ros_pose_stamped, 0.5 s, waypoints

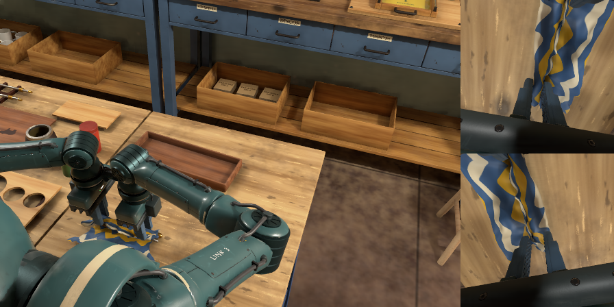R 438 -38 37, 9 0 -100, 100 1 9, 20. L 438 73 36, 9 0 -100, -100 0 -9, 14. Base. Camera -148 -415 816, 74 23 -63, 33 -94 4
right_pose: {position: {x: 0.4375, y: -0.0385, z: 0.0368}, orientation: {x: 0.704, y: 0.709, z: 0.031, w: 0.033}}
right_gripper: {position: 0.0196}
left_pose: {position: {x: 0.4375, y: 0.0725, z: 0.0365}, orientation: {x: -0.707, y: 0.706, z: -0.031, w: 0.030}}
left_gripper: {position: 0.0144}
base: {forward: 0.0000, left: 0.0000, turn_left: 0.000}

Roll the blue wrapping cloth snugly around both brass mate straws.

right_pose: {position: {x: 0.4374, y: -0.0382, z: 0.0369}, orientation: {x: 0.704, y: 0.709, z: 0.031, w: 0.033}}
left_pose: {position: {x: 0.4370, y: 0.0728, z: 0.0365}, orientation: {x: -0.707, y: 0.706, z: -0.035, w: 0.035}}
left_gripper: {position: 0.0107}
base: {forward: 0.0000, left: 0.0001, turn_left: 0.000}
